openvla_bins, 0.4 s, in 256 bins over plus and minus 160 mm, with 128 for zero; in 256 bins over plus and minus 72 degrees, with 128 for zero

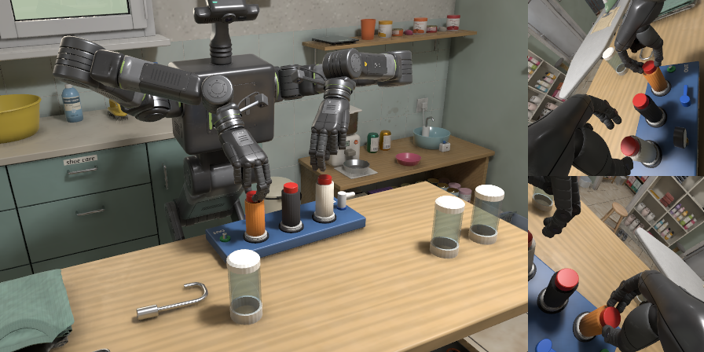R -21 34 1047, 4 92 39, 56 30 -77, 24, tips 15 25 124, 24 64 126, 6 65 125, -10 40 61, -21 40 55. L 134 -36 1107, 3 92 39, 36 -37 86, 50, tips 15 -15 124, 23 -80 126, 6 -79 125, -10 -40 67, -21 -39 60. Camera 576, -3 -92 -39

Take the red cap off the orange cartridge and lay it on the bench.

127 124 126 128 128 128 26 128 128 128 128 128 128 128 128 128 128 128 127 128 128 126 128 128 128 128 128 128 131 128 128 128 128 128 128 128 128 128 128 128 128 128 128 128
